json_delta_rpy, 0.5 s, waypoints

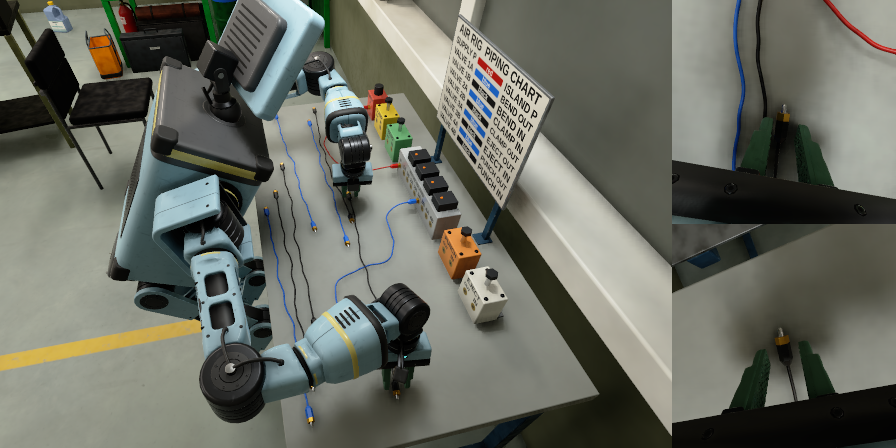R 389 -570 28, -4 -26 -97, -99 15 0, 32. L 440 8 27, 4 26 -97, 99 -15 0, 25. Base. Camera 191 -851 861, 16 66 -74, 97 -23 0

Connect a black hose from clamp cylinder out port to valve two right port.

{"right": {"position": {"x": -0.3, "y": -0.1, "z": -12.8}, "rotation": {"roll": 0.0, "pitch": -0.1, "yaw": 0.0}}, "left": {"position": {"x": 3.7, "y": -0.6, "z": -12.7}, "rotation": {"roll": 0.1, "pitch": 0.2, "yaw": 0.0}, "grip": 0.25}}
